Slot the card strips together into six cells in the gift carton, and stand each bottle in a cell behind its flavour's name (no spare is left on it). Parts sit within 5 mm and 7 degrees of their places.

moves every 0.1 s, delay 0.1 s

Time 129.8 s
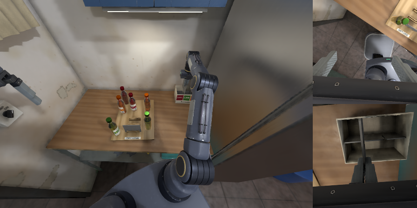C549 R560636416500600500600500496002e552573338 L394564298500600500591500542110e418538231 E475548

R500507498
R500507498
R500507499
R499508499
R499508499
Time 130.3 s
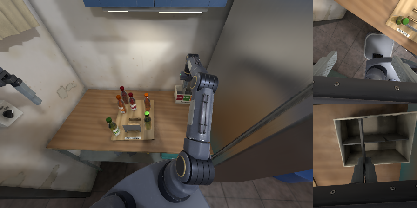C549 R560640416500600500600500496002e552573338 L394564298500600500591500542110e418538231 E475548

R500507499
R501507499
R500507499
R500506498
R500505498
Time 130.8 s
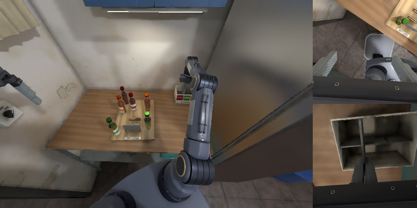C549 R560644416500600500600500496002e552574339 L394564298500600500591500542110e417538231 E475548

R500503499
R500502499
hold
hold
hold
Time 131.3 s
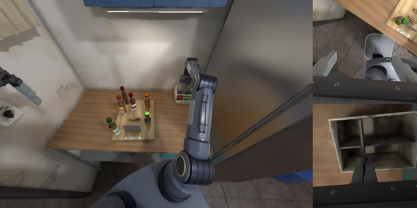C549 R560646416500600500600500496002e552574339 L394564298500600500591500542110e418538231 E475548

R499500499
R499501499
R499503498
R500505498
R500506499
R500507499
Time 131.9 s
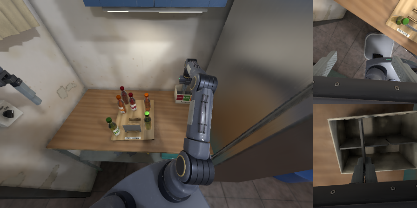C549 R560648416500600500600500496002e552574339 L394564298500600500591500542110e418538231 E475548

R499507499
R499508499
R499508499
R500507499
R500507498
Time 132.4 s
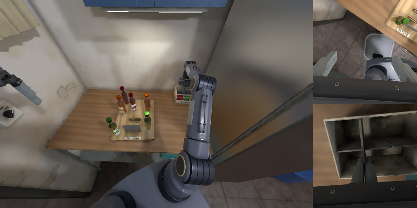C549 R560652416500600500600500496002e552576340 L394564298500600500591500542110e418538231 E475548

R500507498
R499508498
R499507499
R499507498
R500507499
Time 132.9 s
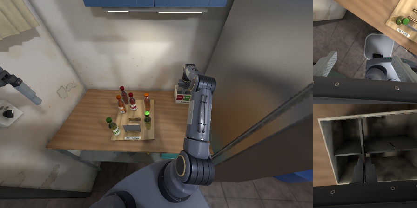C549 R559657416500600500600500496002e553577341 L394564298500600500591500542110e418538231 E475548

R501507499
R501507499
R500506499
R500505499
R500504499
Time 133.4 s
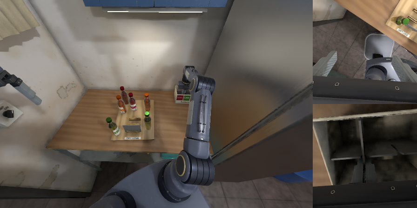C549 R560660416500600500600500496002e553579342 L394564298500600500591500542110e417538231 E475548

hold
R500501499
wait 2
R500502499
hold
R499503498
R499504498
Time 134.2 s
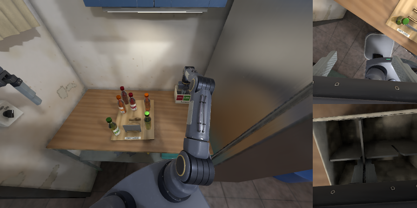C549 R560661417500600500600500496002e553579342 L394564298500600500591500542110e418538231 E475548

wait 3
R500502498
R500501498
R500500498
R500498498
R499497498
R500496499
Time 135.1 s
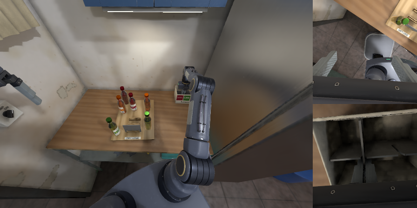C549 R560661416500600500600500496002e553579342 L394564298500600500591500542110e418538231 E475548

R500497499
hold
hold
hold
R500500499
R500501499
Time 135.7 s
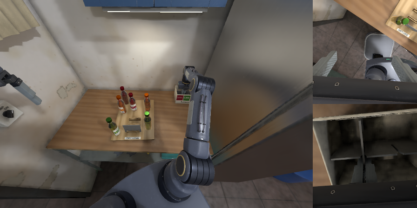C549 R560661416500600500600500496002e553579342 L394564298500600500591500542110e418538231 E475548

hold
R500501499
hold
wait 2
R500500498500501500515
R500500498500501500514
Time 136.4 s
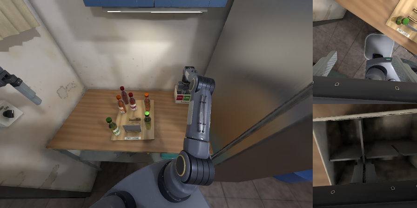C549 R560661416500600500600500496002e553579342 L394564298500600500591500542110e418538231 E475548

hold
hold
hold
hold
hold
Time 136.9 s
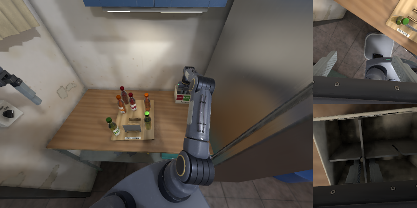C549 R560662416500600500600500495016e553579342 L394564298500600500591500542110e418538231 E475548

hold
R499492499500500500509
R499483499500500500516
R500472499
R500466498
R499459498500499500500
R497456496
